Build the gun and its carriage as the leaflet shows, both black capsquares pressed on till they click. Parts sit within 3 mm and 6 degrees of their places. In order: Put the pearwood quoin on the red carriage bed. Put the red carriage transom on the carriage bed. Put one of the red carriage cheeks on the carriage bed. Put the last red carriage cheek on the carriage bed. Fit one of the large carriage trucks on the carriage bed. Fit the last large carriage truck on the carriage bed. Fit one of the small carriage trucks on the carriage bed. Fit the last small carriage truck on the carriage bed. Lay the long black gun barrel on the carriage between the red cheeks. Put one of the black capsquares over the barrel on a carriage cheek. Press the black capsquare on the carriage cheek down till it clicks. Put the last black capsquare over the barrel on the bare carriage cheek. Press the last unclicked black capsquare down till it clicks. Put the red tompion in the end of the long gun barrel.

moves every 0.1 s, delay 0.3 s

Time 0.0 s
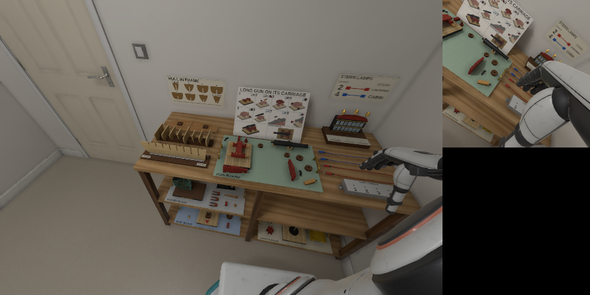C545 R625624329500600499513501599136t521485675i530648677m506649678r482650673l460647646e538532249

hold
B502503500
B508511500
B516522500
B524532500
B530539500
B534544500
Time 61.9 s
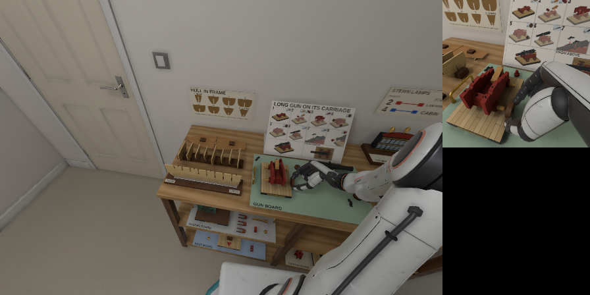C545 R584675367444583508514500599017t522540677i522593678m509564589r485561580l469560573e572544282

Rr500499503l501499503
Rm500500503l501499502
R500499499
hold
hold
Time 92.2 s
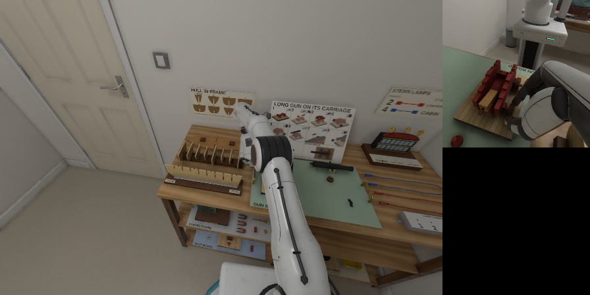C545 R554675393546588492483500401012t521543676i522591679m509562594r486559584l469558576e533590333

hold
Rt501502499i500498499
Rt501500500i500499500
Rt500499500i500501500
Rt500498500i500502500
R501499499t500498500i500502500
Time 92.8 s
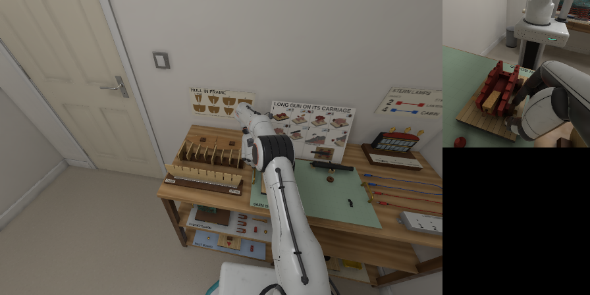C545 R555675392546588492483499401013t521543676i522591678m509563595r486559584l469558576e534589333

Rt500497500i500503500
Rt500495500i499506500m500500503r500499503l500499502
Rm500499507r500497505l501497504
Ri499502499m500499507r500497505l501497504
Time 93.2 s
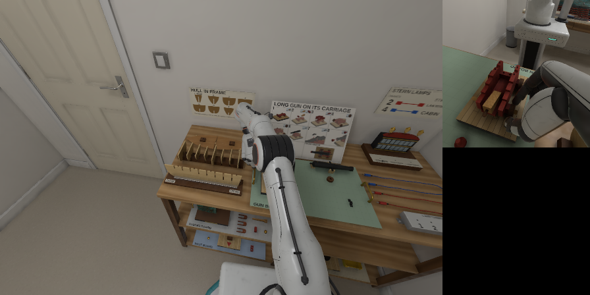C545 R556675392546588492483499401016t521540676i522593679m509563595r486559584l469558576e534589333

Rm500499505r500498504l501498504
R500493499501500500500i500499500m500500503r500500503
R498483499502499500500m500501503r500500503l500500502
R496474498503499500500t501498500i500501500r500501502l500501502
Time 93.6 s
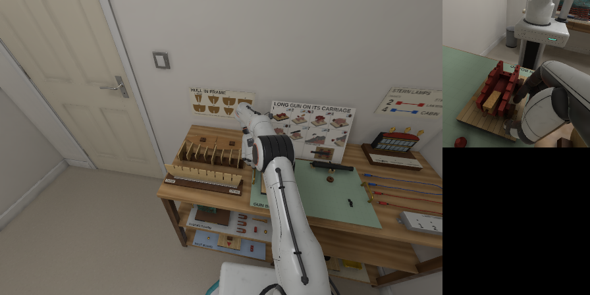C545 R556675392546588492483499401022t521536676i521598678m509561602r486556589l470554580e534589333

R496469498504499501500i500500499r500501502
R504465496505501507500t500499500l500501501
R517460493507505517500
R533466489509509525500
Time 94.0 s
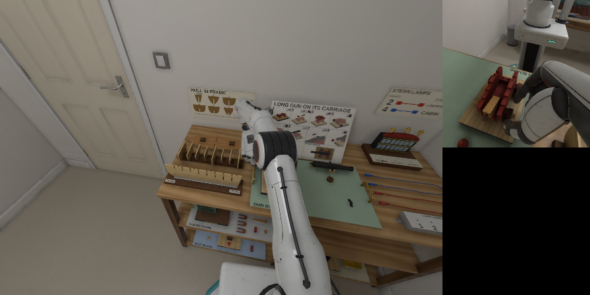C545 R554668392546588495484503401024t521535676i522599678m509562605r486557593l470555583e533584330

R545483486510512528500
R549496485510514527500
R549499485512515526500
R545500485514516524500
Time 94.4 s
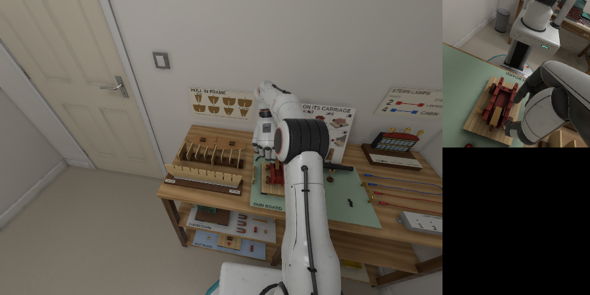C545 R562654390521598504474510404024t521534676i522598677m509562605r486557594l469555584e543567321

R542500484516518522500
R541501483517520520500
R538501484518520518500
R536502484518522516500
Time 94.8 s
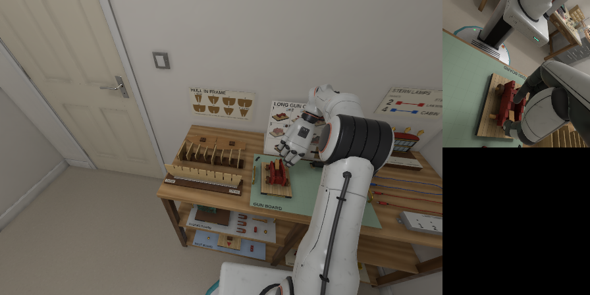C545 R580654385486596523447512416024t521534676i522598677m509562605r486557594l469555584e562559310

R535502484518523514500
R533502484517524512500
R533502484516526510500
R532502485516527507500
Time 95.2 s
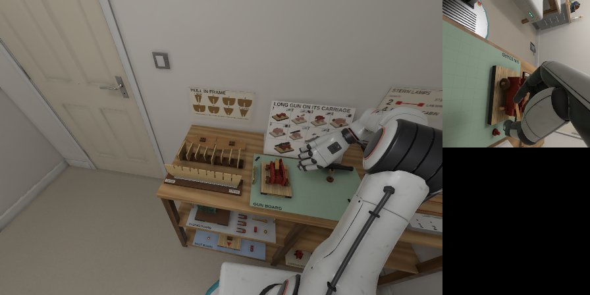C545 R595654380475581553420514442024t521534676i522598677m509562605r486557594l469555584e574553296

R533503484515529505500
R533505485513529504500
R535509486512530503500
R533522489508529503500
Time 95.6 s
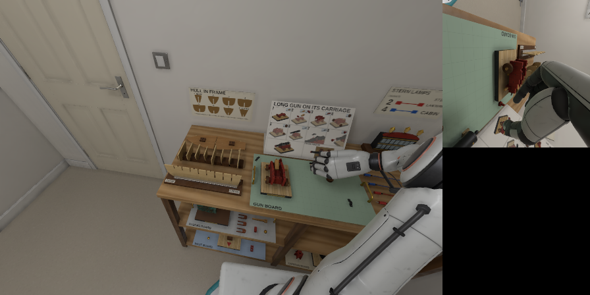C545 R611654376492562578402511482024t521534676i522599677m509562605r486557594l469555584e580549283

R526539494504526503500
R517545501501520503500
R509538506499510502500
R503523507499503501500
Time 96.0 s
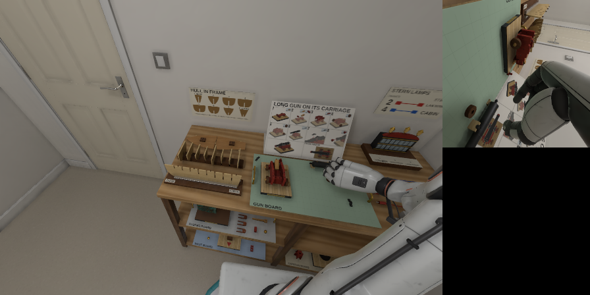C544 R628661371525551583404504526024t521534676i522599677m509562605r486557594l469555584e582547276

hold
R498501500
hold
hold
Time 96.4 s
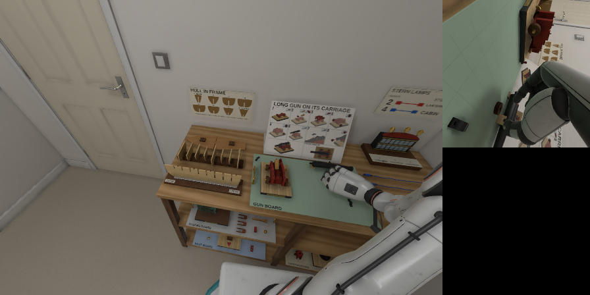C545 R632675373534552578408501539024t521534676i522599677m509562605r486557594l469555584e589553280

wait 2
R498499501
hold
R498499500
hold
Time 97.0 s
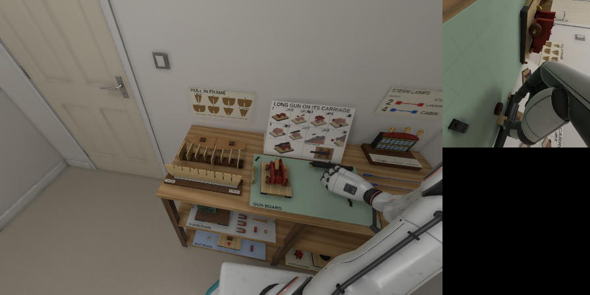C545 R632675373534552578408502539024t521534676i522599677m509562605r486557594l469555584e589553280

hold
R501509503
R502519507
R503521509
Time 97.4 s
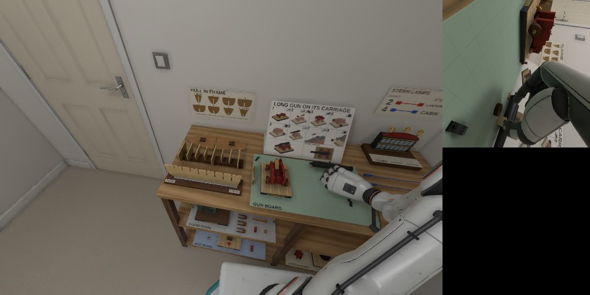C545 R632675373534552578408502539024t521534676i522599677m509562605r486557594l469555584e589553280

R503514507
R501508503
hold
R499500499i500500501
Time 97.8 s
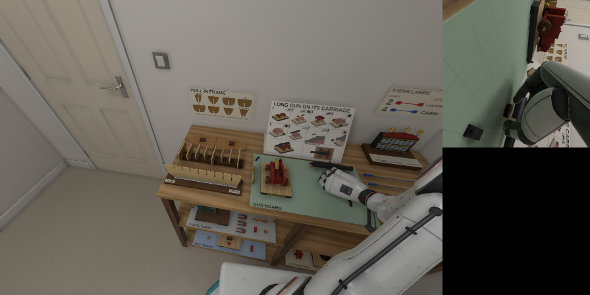C545 R633682377534552578408502539024t521534676i522599677m509562605r486557594l469555584e592558284

hold
Rt500502501
Rt500504500i500496500
Rt500505500i500495500
Rt500505500i500495500
Rt500504500i500494500
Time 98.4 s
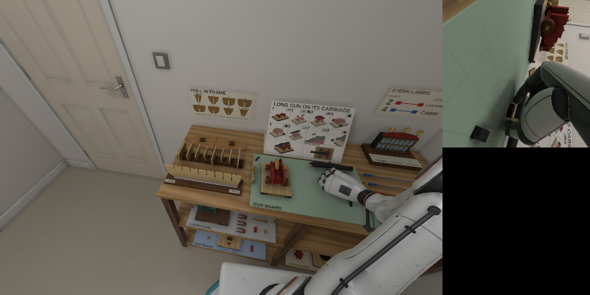C545 R633683377534552578408501539024t521535677i521598678m509562605r486557594l469555584e594559285

Rt500504500i500493500
Rt501505500i501493500
Ri501491499
Rt500500499i501495499
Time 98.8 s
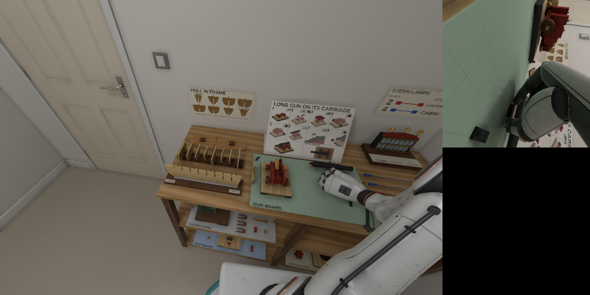C545 R633683377534552578408501539016t521540677i521595679m509562605r486557594l469555584e594559285

Rt500504499i501492498m500500499r500500499
R500500499t501508498i502489497m500500495r500500496l501501497
R500498499t501511497i502488496l501501496
R500496499i502488497m500500495r500500496l501501496
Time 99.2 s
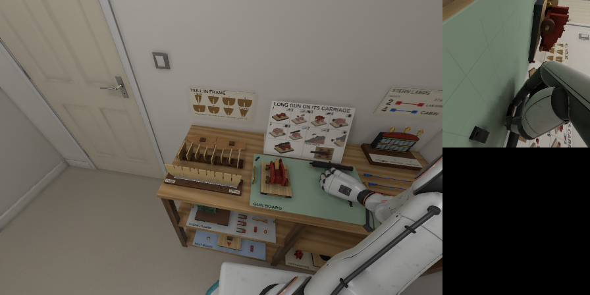C545 R633683377534552578408501539012t521543677i521591679m509562605r486557594l469555584e594559285

R500494499t501509498i501491498m500500496r500500496l501501496
R499491499t501506499i501494499m500500496r500500496
R499488499i501495499m500500496r499501496l500501497
R499487500m500500496
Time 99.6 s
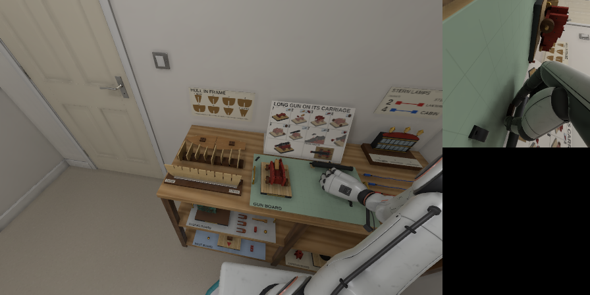C545 R633683377534552578408501539011t521543676i522589678m509562600r486557589l470556580e593559285

R499488500m500500498r499502498
R499489499
R499493499
hold
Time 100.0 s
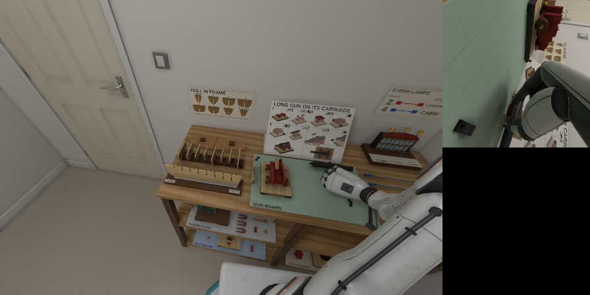C545 R633678377534552578408502539012t521543677i522590679m509563595r486558584l470558576e591556283

hold
R498493500502497495500
R496486499503494488500
R493484499504490481500i500494498m500500501r500500501
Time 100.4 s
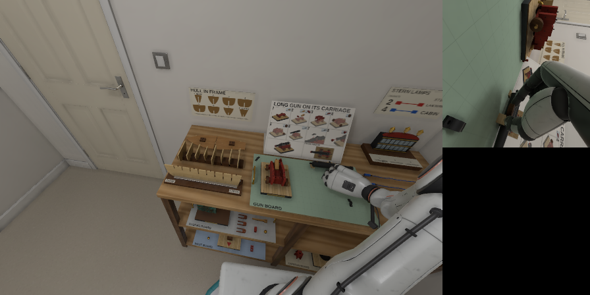C545 R633676377534552578408502539012t521543677i522590679m509563594r486559584l470558576e590554282

R492485499506487476500t501508498i500493498m499500500r500501500
R491487500506486474500t501509498i500492498m500500498r500501498l500500499
R490489500506485474500t501510498i501491498m500501497r500501497l500501498
R488492501506484474500t501510498i501490498m500501497r500501497l500501497
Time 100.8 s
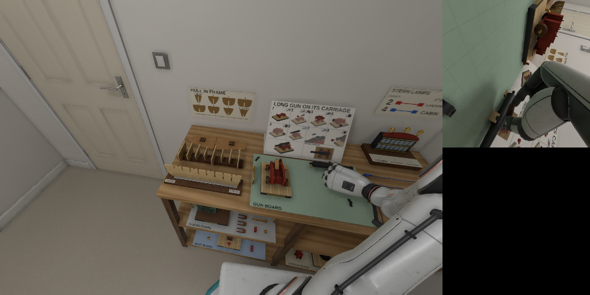C545 R632670377535543583406516531012t521543677i522590679m509563594r486559584l470558576e586551281

R488495501506483474500t501511497i502488497m500501497r500501497
R488498501506483474500
R489500501506484474500
R489501502507483474500t501510498
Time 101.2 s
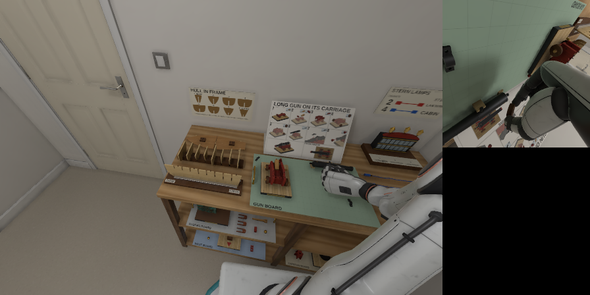C545 R627665378527521594415551513012t522543677i521590679m509564592r486560581l469559574e583548279

R489501502507482475500
R489500502506483475500
R490500502507483475500
R490500503507482475500
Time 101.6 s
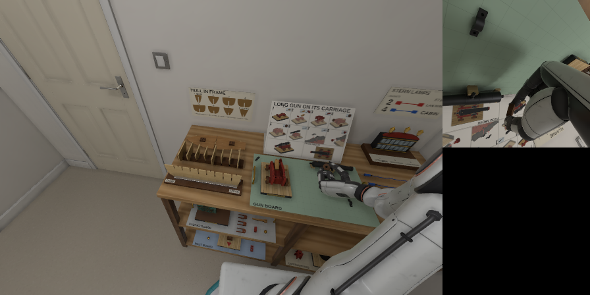C545 R621664379506504600440580501012t522543676i522589679m509564590r486560580l469559573e582548280

R491500503507483475500
R492498503508483475500
R492498503508483476500
R491498504508482475500
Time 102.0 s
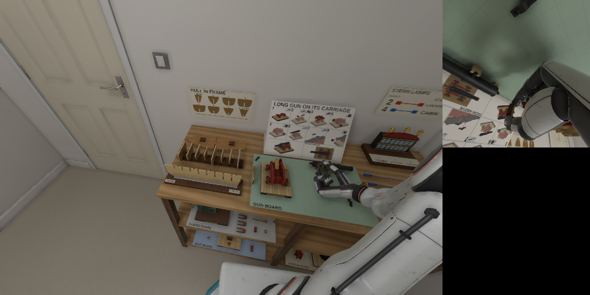C545 R615664380478496598475597498012t522543677i522589679m509564590r486560580l469559573e583549281

R490498504508482475500
R490498504508481475500
R491497504508482476500
R491497504509482476500
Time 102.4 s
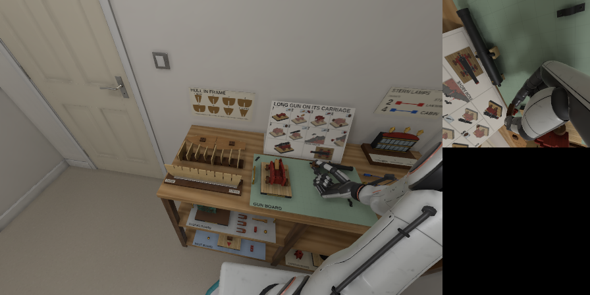C545 R610664382451498587512599509012t522543677i522589679m509564590r486560580l469559573e583550283

R490496504509482477500
R489496505508482477500
R489497505508482477500
R488498504509480476500
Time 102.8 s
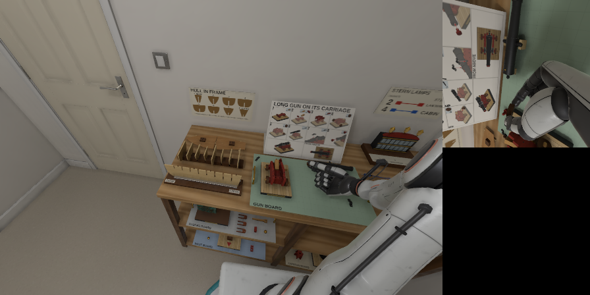C545 R605664383429510570542586530012t522543677i522589679m509564590r486560580l469559573e582550284

R488499504509480477500
R488500505509481478500
R488502505509481477500
R489504504509480478500
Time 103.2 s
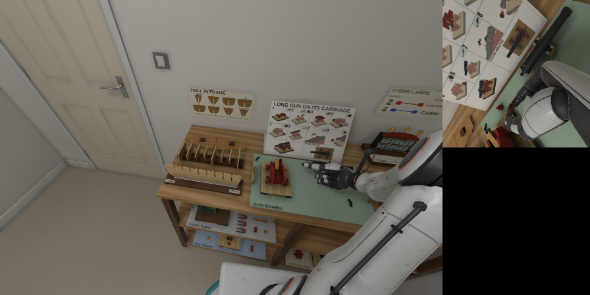C545 R600664384418531549556562555012t522543677i522589679m509564590r486560580l469559573e580550285

R489506504509479478500
R489509503508479478500
R489510503508480479500
R489510503508479480500
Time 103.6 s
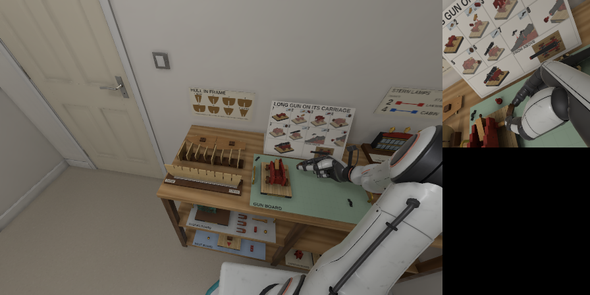C545 R595667385421554530552534578012t522543677i522589679m509564590r486560580l469559573e578550287

R488511503508480481500
R487508502506484486500
R486504501504489491500
R491500501502494495500
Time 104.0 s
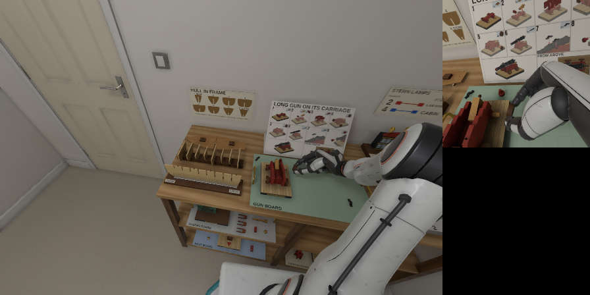C545 R591672386435575513530509595012t522543677i522589679m509564590r486560580l469559573e577551290

R496499500501498499500t502510498i501491498m500500499r499501499
Rt501507498i500494498m499500500r499501500
Rt501506499i500495499m500499502r500500502l501500501
Rm500499504r500499503l501499503
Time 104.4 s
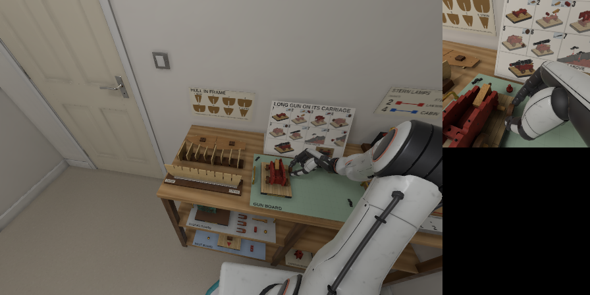C545 R587675387446584507513499599012t522543677i522589679m509564590r486560580l469559573e575551292

R500499499m500499504r500499503
Rr500499502l501499502
R501499498
hold
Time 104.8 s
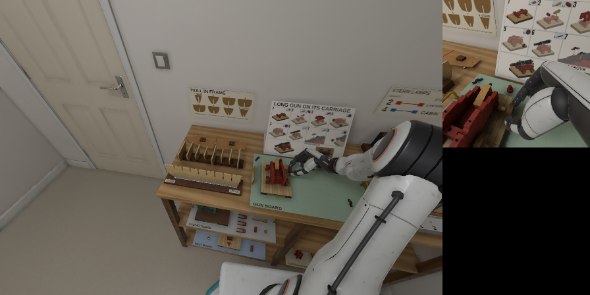C545 R587675387446584508513499599012t522543677i521591679m509563591r486560582l469558574e575551292

hold
hold
R496500500500500499500
R493501500
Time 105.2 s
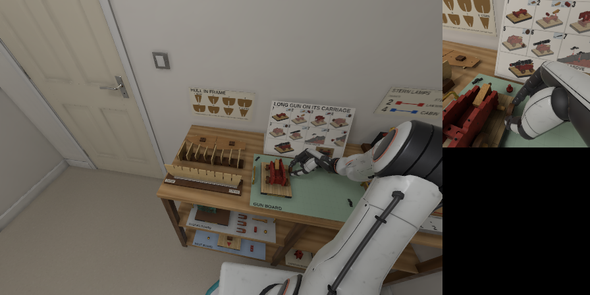C545 R587675387446584508513499599011t522544677i521591679m509562593r486559584l469557576e575551292

R493500500
R495499500
R496499500
R496499499
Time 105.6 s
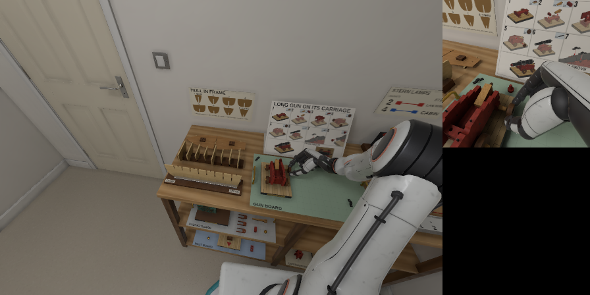C545 R586676387446584508513499599011t522544677i521591679m509562593r486559584l469557576e574550292

hold
hold
Rt499505498i501493498m500500502r500500501
hold
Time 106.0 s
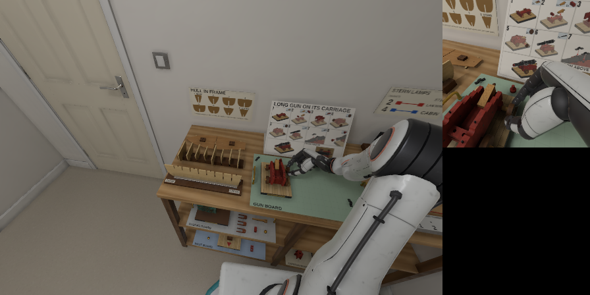C545 R584676387446584508513499599011t522544677i521591679m509562593r486559584l469557576e574550292

R499499500
R496499500
R492499500
R491499500
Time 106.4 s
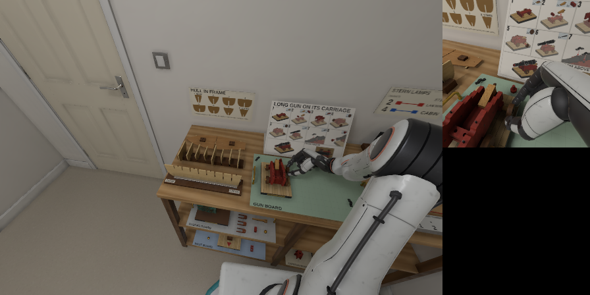C545 R584676387446584508513499599011t522543676i521590679m509562595r486559584l469557576e573550292

R491499500
hold
R498498499
hold
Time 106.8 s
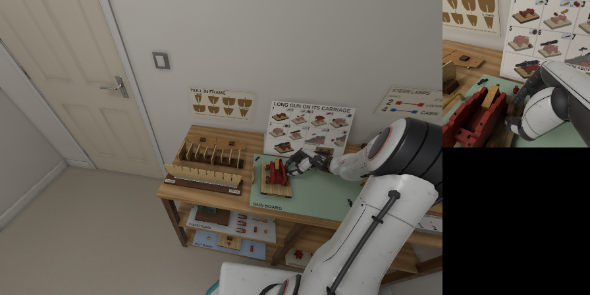C545 R581676387446584508513499599011t521543676i521590679m509562595r486559584l469557576e572549292

R499499499
Rt501504499i501495499
Rt500501500i500498500
Rt500499500i500501500
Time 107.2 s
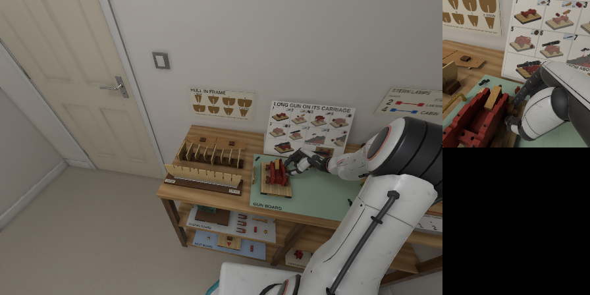C545 R580676388446584508513499599011t521543676i521591679m509562595r486559584l469557576e572549292

Rt500499500i500501500
Rt500498500i500502500
Rt500497500i499502500
Rt500494500i499506499m500500501r500499501l500500501
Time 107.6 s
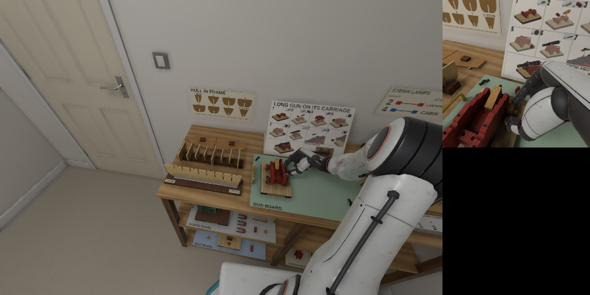C545 R580676388446584508513499599013t521543676i521592679m509562595r486559584l469557576e572549292

Rt501494500i500506499m500499505r500498504l501498503
Rm500499507r500497505l501497504
Rm499500507r500498504l501498504
R501498499m500500503r500500503
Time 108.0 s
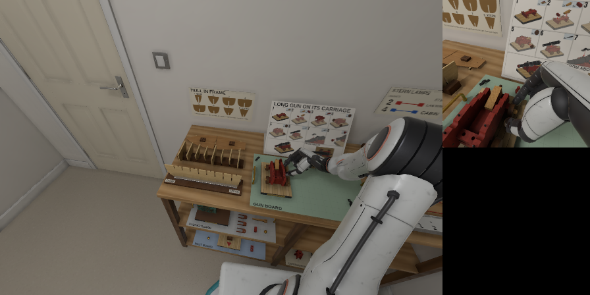C545 R580676388446584508513499599018t520539676i521595679m509562596r486559585l469557576e572549292

R506491498i500499500m500500503r500500503l500500502
R511483497r500500503l500500502
R510479497
R506480498r500501502l501501502
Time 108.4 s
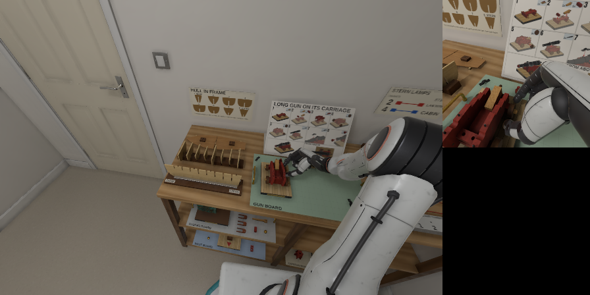C545 R580676388446584508513499599024t521535676i522600678m509561603r486556590l470554581e572549292

R502488499
Rl500501501
hold
hold
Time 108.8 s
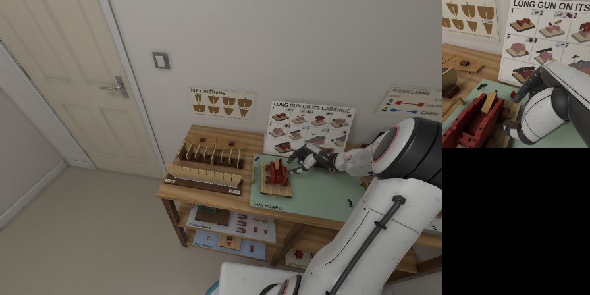C545 R584668387446584508513499599024t521535676i522599678m509561605r486557593l470555584e571547289

Rt500498501i500502501m500501502
Rt500488502i501512502m499499514
Rt500473503i504528503m497517546
Rt500459499i509539499m496557565
Rt501468497i509529497m499580550
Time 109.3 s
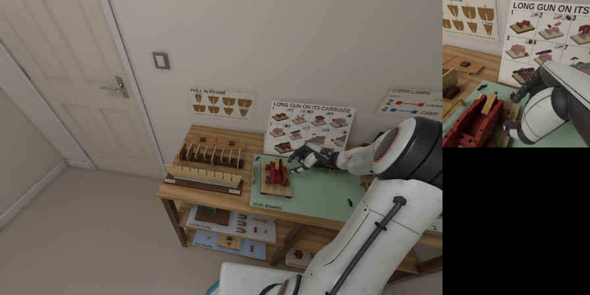C545 R584667387446584508513499599027t521533677i522601679m509561607r486557594l470556585e571546288

Rt500479496i507519496m503564520
Rm504531502
Rm502511500
Rm500504500
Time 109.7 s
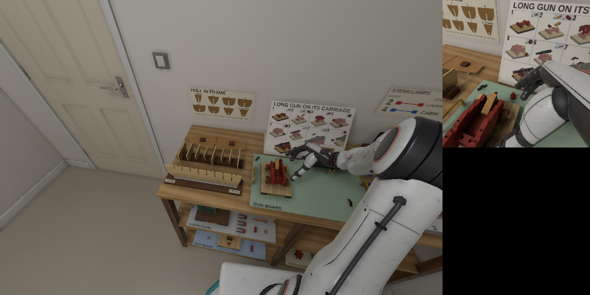C545 R584667387446584508513499599124t522491677i531643679m506630678r486557594l470556585e571546288

hold
R502493500500500499500t500505501i500494501m500494499
R506483501t500511501i500489501m500488500
R518482504499501495500t500513501i500487500m500488500
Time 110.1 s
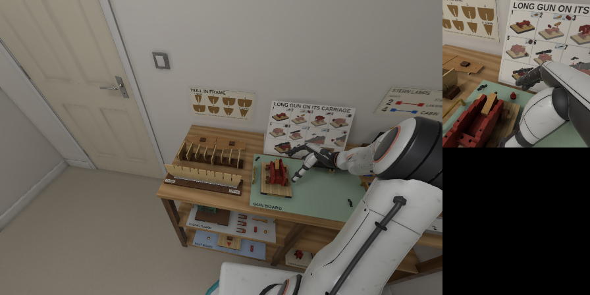C545 R584667387446584508513499599136t521484675i533649677m509649678r486557594l470556585e571546288

R535490509498502488500t500513500i500489500m500487500
R547498512497502481500t500512500i500488500m500488500
R552502514496503476500t500512500i500488500m500488500
R553504515496503475500t500513500i500488500m500488500
